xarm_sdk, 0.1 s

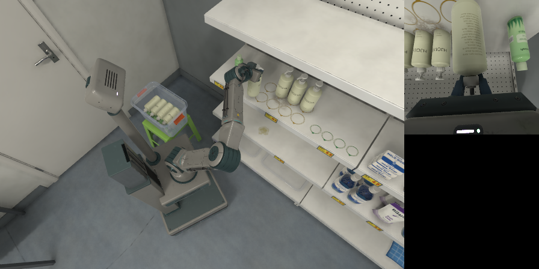R 602 159 1090, 80 32 -51, -40 92 -5, 28. Base. Camera 83 -446 1890, 13 45 -88, 90 -43 -9
arm.set_servo_cartesian([602.3, 158.8, 1089.8, -174.2, 59.1, -151.6])
arm.set_gripper_position(216)
base.move(0.0, 0.0, 0.0)

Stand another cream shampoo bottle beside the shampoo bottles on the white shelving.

arm.set_servo_cartesian([645.7, 147.1, 1075.3, -179.2, 60.3, -163.4])
arm.set_gripper_position(7)
base.move(-0.1, 0.0, 0.0)
